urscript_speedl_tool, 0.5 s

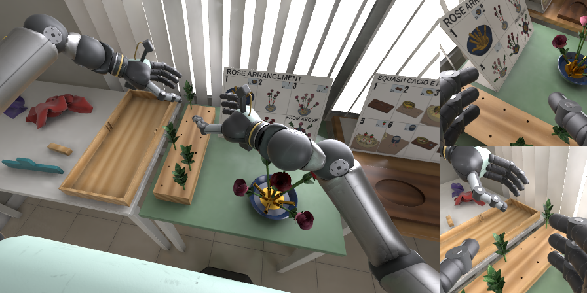R -19 377 392, -62 29 73, 77 4 64, 75, tips 0 -47 145, 23 45 147, 0 45 147, -23 45 146. L -139 407 526, 79 59 17, 22 -1 -98, 74, tips 0 47 145, 23 -45 147, 0 -45 147, -23 -45 146. Base. Camera 739, 0 80 60, 100 0 0

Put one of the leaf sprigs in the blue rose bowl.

speedl(in_tool([-0.111, -0.071, 0.009, 0.01, 0.00, -0.03]), a=5) # right
rq_move(114) # right
set_thumb([0.000, 0.007, 0.000]) # right
set_index([0.000, -0.007, 0.000]) # right
set_middle([0.000, -0.005, -0.001]) # right
set_ring([0.000, -0.009, 0.000]) # right
speedl(in_tool([0.001, 0.001, 0.001, 0.00, 0.00, 0.00]), a=5) # left
rq_move(106) # left
set_thumb([0.000, 0.000, 0.000]) # left
set_index([0.000, 0.000, 0.000]) # left
set_middle([0.000, 0.000, 0.000]) # left
set_ring([0.000, 0.000, 0.000]) # left
set_base([0.000, 0.000, 0.002])
